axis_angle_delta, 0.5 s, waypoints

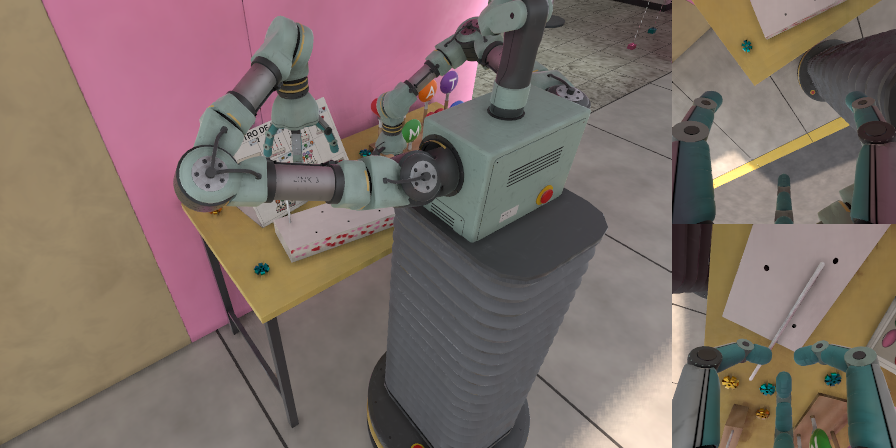R 467 -80 137, 0 0 -100, 99 -14 0, 27, tips 0 -23 133, 18 10 133, -18 10 133. L 243 340 469, 0 0 -100, 0 -100 0, 142, tips 0 82 147, 71 -41 147, -71 -41 147. Base. Camera -475 684 988, 65 -38 -66, -54 -84 -4

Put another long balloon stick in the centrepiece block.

right position: 0.0 0.0 0.0; gripper: 2.2; thumb: 0.0 0.4 0.0; index: 0.0 -0.1 0.0; middle: 0.0 0.0 0.0
left position: 0.0 0.0 0.0; rotation: 0.99 0.10 -0.11 0.1
base: 0.0 0.0 0.0
